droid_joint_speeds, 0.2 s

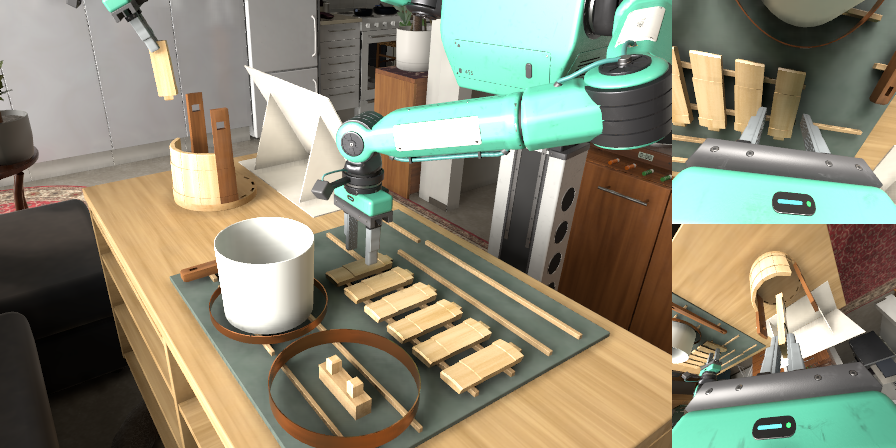R joints 110 35 -132 34 -49 113 27, 674 -501 360, -42 17 -89, -54 -84 9, 10. L joints 78 22 -100 90 -102 76 -118, 584 53 64, 0 0 -100, -15 -99 0, 51. Torso joints 774. Base. Camera 1165 651 541, -59 -67 -45, -75 66 0

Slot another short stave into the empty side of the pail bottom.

[-0.06, 0.41, 0.19, 0.49, -0.64, -0.33, -0.96, 1.00, 0.01, 0.00, 0.00, 0.01, 0.01, 0.01, 0.00, 0.54, -0.007, 0.000, 0.000, 0.00]
